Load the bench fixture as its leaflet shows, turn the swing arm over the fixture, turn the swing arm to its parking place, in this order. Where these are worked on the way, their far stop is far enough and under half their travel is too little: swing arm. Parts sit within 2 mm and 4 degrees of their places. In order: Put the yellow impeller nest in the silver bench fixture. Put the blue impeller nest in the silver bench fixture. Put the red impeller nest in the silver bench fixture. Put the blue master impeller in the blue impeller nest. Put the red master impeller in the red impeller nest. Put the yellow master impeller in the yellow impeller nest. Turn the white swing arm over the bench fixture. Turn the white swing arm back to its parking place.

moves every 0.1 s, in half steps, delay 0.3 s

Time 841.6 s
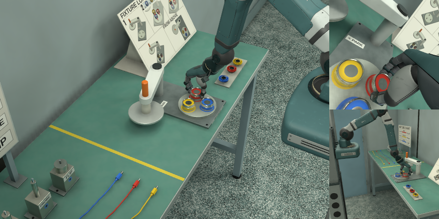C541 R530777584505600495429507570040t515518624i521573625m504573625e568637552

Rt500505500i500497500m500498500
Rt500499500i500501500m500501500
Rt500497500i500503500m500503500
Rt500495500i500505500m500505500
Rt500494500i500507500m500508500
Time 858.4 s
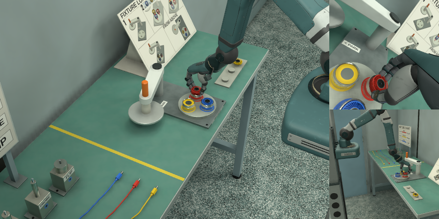C541 R530772584500600500429500570033t514521624i522570625m504569625e569634551

Rt500503500i500498500m500499500
Rt500499500i500501500m500501500
Rt500497500i500503500m500503500
Rt500496500i500506500m500506500
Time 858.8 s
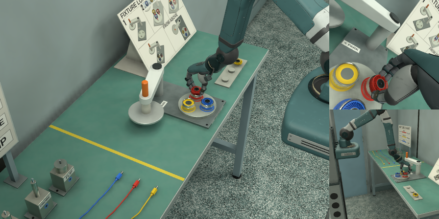C541 R530772584500600501429499570034t514521625i521570626m504569625e569634551

Rt500493500i500509500m500512501
Rt501495500i500507500m500512501
Rt501498500m500506500
Rm500501500
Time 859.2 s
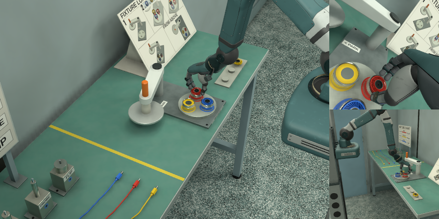C541 R530772584500600500429500570044t514516625i522576626m504575625e569634551

Rm500498500
hold
Rm500499500
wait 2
R504490505500502500500
R511480513500504500500
R529478531500510500500
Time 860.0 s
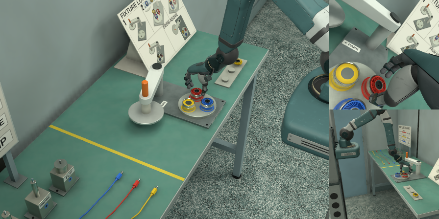C541 R530772584500600500429500570051t515514625i521580626m504580625e569634551

R545482548500516500500
R560486563500520500500
R569484572500522500500
R569478576500522500500
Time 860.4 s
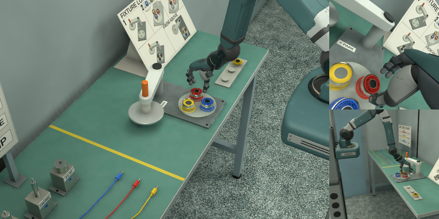C541 R535768589500600500433500574051t515514625i521580626m504580625e574631553

R568476578500522500500
R568478582500522500500
R566484586501520498500
R563500587501520498500
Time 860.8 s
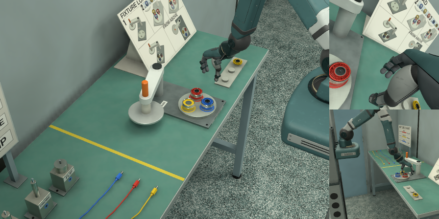C541 R546765601499600500444500583051t515514625i521580626m504580625e581629557

R561516586500518500500
R561528583500518500500
R559536582500516500500
R559540578503516499500
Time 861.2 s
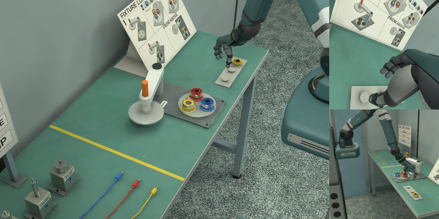C541 R559762619500600500457500590051t515514625i521580626m504580625e591629563

R556538570503514499500
R545532552503510499500
R530526533500506500500
R516514517500504500500
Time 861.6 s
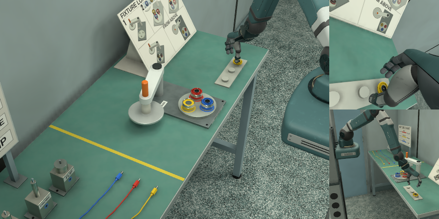C541 R571770636500600500469500595051t515514625i521580626m504580625e597639572

R506504505
hold
hold
R497514501
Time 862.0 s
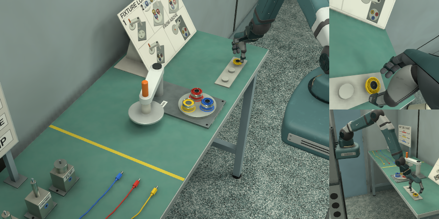C541 R578775644500600499474501597051t515514625i521580626m504580625e600645576

R494528499500498500500
R495532497
R496526498
R498516499
